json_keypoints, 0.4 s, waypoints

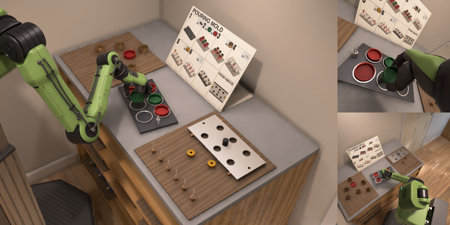R 413 -334 78, 0 0 -100, 69 -73 0, 53, tips 15 12 124, 24 80 125, 6 80 125, -10 43 56. Base. Camera -563 -1023 1120, 63 35 -69, 49 -87 1
{"arm": {"points": [412.9, -334.5, 198.3, 387.6, -308.0, 78.3, 437.7, -360.9, 78.2], "thumb": [15.3, 12.4, 124.3], "index": [24.0, 80.4, 125.4], "middle": [6.2, 80.2, 125.5], "ring": [-10.2, 42.7, 55.7]}, "base": [0.0, 0.0, 0.000]}

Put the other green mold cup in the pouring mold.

{"arm": {"points": [411.1, -334.8, 160.2, 389.6, -315.4, 40.2, 433.1, -353.6, 40.2], "thumb": [16.3, 30.8, 122.5], "index": [22.6, 71.5, 124.7], "middle": [6.1, 70.2, 123.6], "ring": [-10.2, 41.9, 56.2]}}
